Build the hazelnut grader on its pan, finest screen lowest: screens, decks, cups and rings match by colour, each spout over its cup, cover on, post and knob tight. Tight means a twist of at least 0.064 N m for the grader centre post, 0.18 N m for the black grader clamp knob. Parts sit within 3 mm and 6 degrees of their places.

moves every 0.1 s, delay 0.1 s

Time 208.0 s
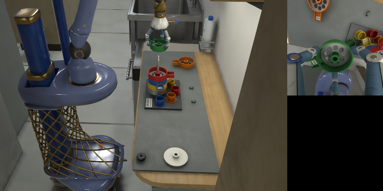C537 R520664584500600501459501409090t500446647i546526646m453526647e443582564

R498473451499523501500
R498474449499523500500
R499475449499523500500
R499477449500523500500
R498481452500522501500i488493499m512495499
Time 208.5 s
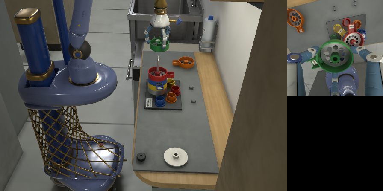C537 R519651558501600501426501433090t500446647i546526646m453526647e438580560

R498488456499519501500
R498495464499515501500
R498504476499510500500
R499510487499506500500
R500508495
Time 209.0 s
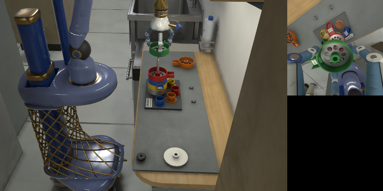C537 R518650542500600500412500453090t500446647i546526646m454526646e439580558

hold
hold
hold
R499502499
R498505498
R497508498
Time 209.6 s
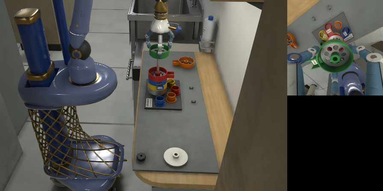C537 R518652542500600500411500454090t500446647i546526646m454526646e439580558

R498511500
R499514500
R500517499
R500519499
R499522500
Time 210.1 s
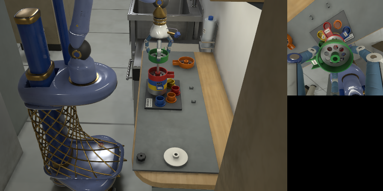C537 R517659541500600500411499453090t500446647i546526646m454526646e439581558

R500523500
R501522500
R500520500
R499517500
R499514500
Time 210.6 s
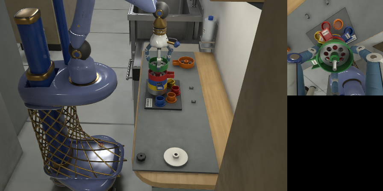C537 R517670541499600500411499454090t500446647i546526646m454526646e442581557

R499512501
R500509501
R500506500
R500503500
hold
